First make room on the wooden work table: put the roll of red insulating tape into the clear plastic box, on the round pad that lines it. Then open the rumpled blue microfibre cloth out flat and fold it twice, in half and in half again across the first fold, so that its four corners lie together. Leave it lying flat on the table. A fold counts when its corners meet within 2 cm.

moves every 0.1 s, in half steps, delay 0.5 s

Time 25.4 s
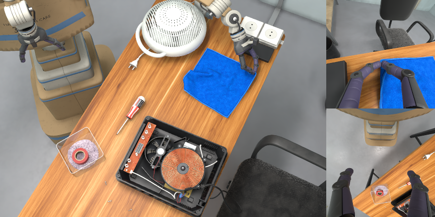C565 R381805448499600500596501529126t500426646i500574647e326738452 L580862454541565436431476432000t500509644i500494645e503797526

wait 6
L509498503498496493500
L523502506499490487500
L530502507497488484500
L526500505497488484500
L514498503498492489500
hold
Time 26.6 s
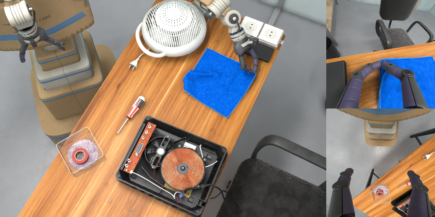C565 R381805448499600500596501529126t500426646i500574647e326738452 L581862454543564436431477431000t500509644i500494645e503798525

L497494501
hold
hold
hold
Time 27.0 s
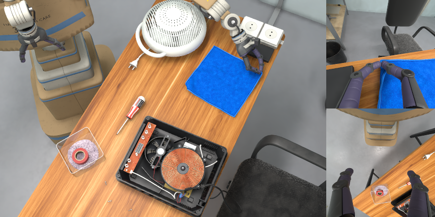C565 R381805448499600500596501529126t500426646i500574647e326738452 L587863455553558438435482426000t500509644i500494645e502800524

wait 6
L506496507503492497500
L515498512506486496500
L512498509503490497500t500489494i500518490
L502496505t500500499i500501498
L497494503501498498500t500509501i500489501
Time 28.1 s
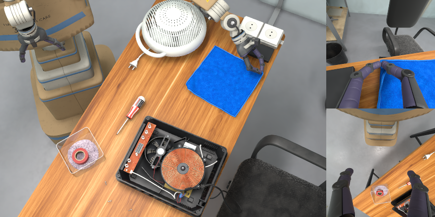C565 R381805448499600500596501529126t500426646i500574647e326738452 L587863455554558438435482426000t500509644i500494645e502800524

Lt500510502i500487502
Lt500509502i500488502
Lt500503501i500494501
Li500499500
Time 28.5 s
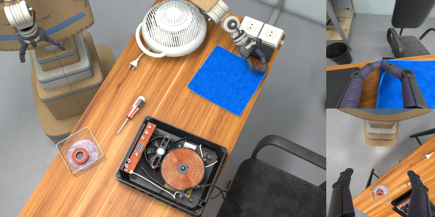C565 R381805448499600500596501529126t500426646i500574647e326738452 L590864456559558443439485422000t500510644i500494645e502801522

Lt500504500i500496500
hold
Lt500504500i500496500
hold
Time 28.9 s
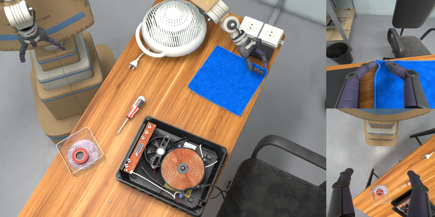C565 R381805448499600500596501529126t500426646i500574647e326738452 L590864456559558444440486421021t500519646i500481647e502800522

hold
hold
L487470506
L478444509t500504500i500496500
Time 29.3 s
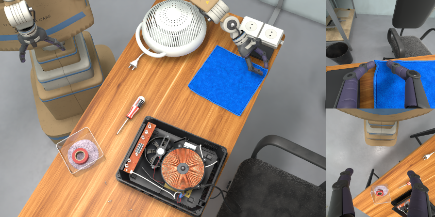C565 R381805448499600500596501529126t500426646i500574647e326738452 L590864456559558444440486421028t500523646i500478647e502800522

L462426510503500503500
L449422505508500507500t500505500i500495500
L432424494516498514500t500513500i500487500
L419432487523496519500t500505500i500494500
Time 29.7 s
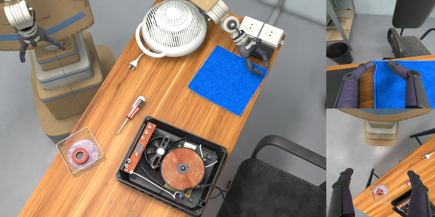C565 R381805447499600500596501529126t500426646i500574647e326738452 L590862456560558444440486421030t500524646i500477647e503799524

L413436483528496521500t500514500i500485500
L412440485528496521500t500504500i500495500
L407440485528496523500t500515500i500484500
L409446486528496523500t500504500i500495500e487432425
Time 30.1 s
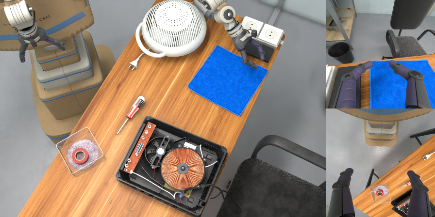C565 R381805448499600500596501529126t500426646i500574647e326738452 L580847457557563448441487420043t500530646i500471647e502794535

L422454486525496520500t500515500i500485500e482434427
L440466489519496513500t500522500i500478500e482446440
L465482496510496508500t500520500
Li500487499
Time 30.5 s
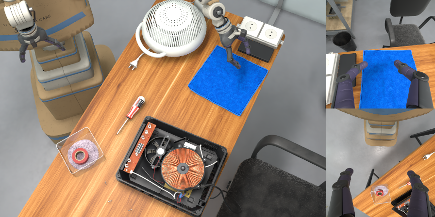C565 R381805448499600500596501529126t500426646i500574647e326738452 L562835454548579463444494417066t500542646i500459647e502785527

hold
hold
hold
hold
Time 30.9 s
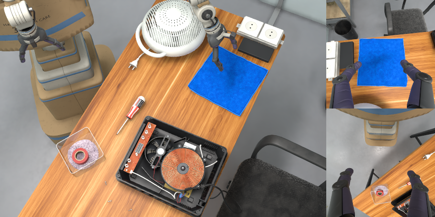C565 R381805447499600500596501529126t500426646i500574647e326738452 L549829452541588474447500415111t500565647i500437648e499775517

hold
L497498501
hold
hold
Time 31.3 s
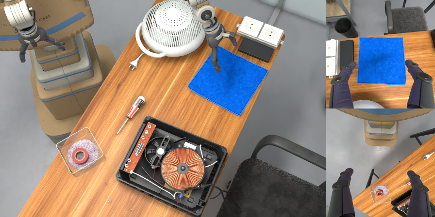C565 R381805448499600500596501529126t500426646i500574647e326738452 L549829452540588475447500415118t500568647i500433647e499774516

hold
L496512522504502508500t500495500i500505500
L497528544507504515500t500489500i500511500e502502511
L495544566510506521500t500489500i500512500
L491552578512506526500t500492500i500511500
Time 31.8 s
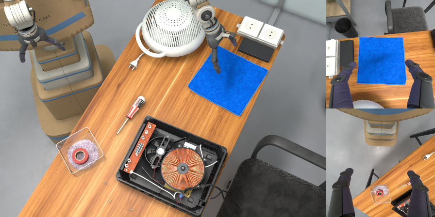C565 R381805448499600500596501529126t500426646i500574647e326738452 L549829452540588475447500415118t500568646i500433647e499775516

L492560585513504528500t500495500i500512500
L494560585513504528500t500496500i500512500
L495558583513506528500t500495500i500512500
L497552573512506526500t500493500i500512500
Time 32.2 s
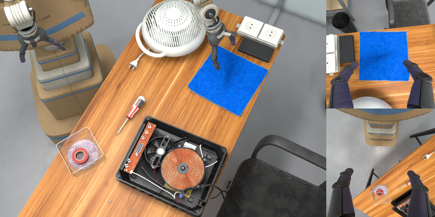C565 R381805448499600500596501529126t500426646i500574647e326738452 L549835460531593478445498417100t500558647i500442647e500776520

L498546552509504516500t500492500i500512500
L496542533504502508500t500492500i500512500
L494540517501500503500t500492500i500512500
L493540506t500492500i500512500
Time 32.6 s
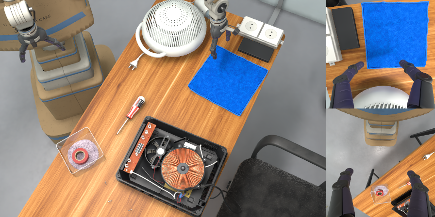C565 R381805448499600500596501529126t500426646i500574647e326738452 L547849478510599486442494418080t500552647i500455647e501779522

L497540503t500489500i500505500
L499534504t500488500i500505500
L497518503t500487500
Lt500498499i500505500
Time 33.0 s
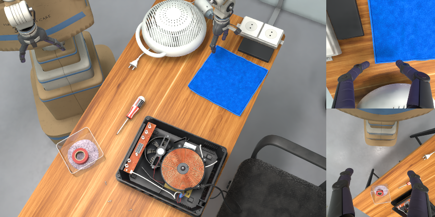C565 R381805448499600500596501529126t500426646i500574647e326738452 L547860486501599490441492419057t500542647i500469647e502783521

Lt500492497i500516496
Lt500485494i500528490
L496504500t500480492i500532486
Lt500485495i500522491
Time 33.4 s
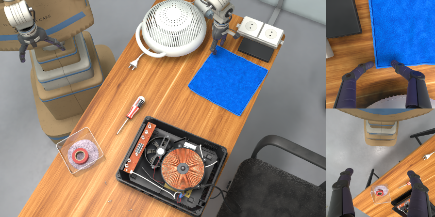C565 R381805448499600500596501529126t500426646i500574647e326738452 L547866486502599490442493419036t500529647i500476646e502786522

Lt500490497i500513495
Lt500494499i500505499
Lt500501502i500490504
Lt500506503i500482506
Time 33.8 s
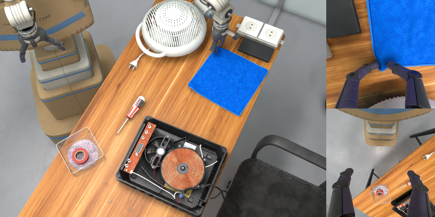C565 R381805447499600500596501529126t500426646i500574647e326738452 L547867486501599490441493419001t500515642i500498639e502787522

Lt500507503i500480506
Lt500508504
Lt500507503i500487504
Li500488503
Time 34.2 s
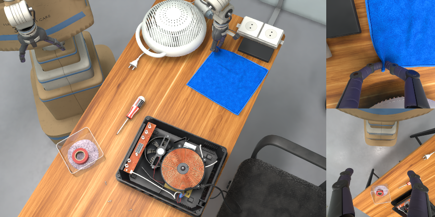C565 R381805448499600500596501529126t500426646i500574647e326738452 L547867486501599490442492419002t500515643i500497641e502787522

Lt500497501i500498503
Lt500495500i500500502
Lt500494500i500501502
Lt500493499i500503501
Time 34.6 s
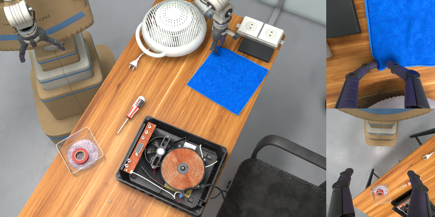C565 R381805448499600500596501529126t500426646i500574647e326738452 L547867486501599489442492419020t500521646i500484645e502786522

Lt500494499
Lt500494500i500503501
L496498499t500495500i500503501
L490478492503500499500t500495500i500503501
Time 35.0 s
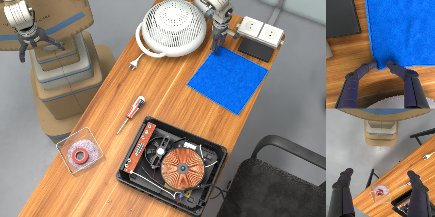C565 R381805448499600500596501529126t500426646i500574647e326738452 L547866486501599489442492419017t500518647i500484646e502786522

L483456483504500495500t500495500i500504501
L472440466505500491500t500495500i500505500
L463438455509500488500t500495500i500506500
L455442443510500484500t500493499i500507499
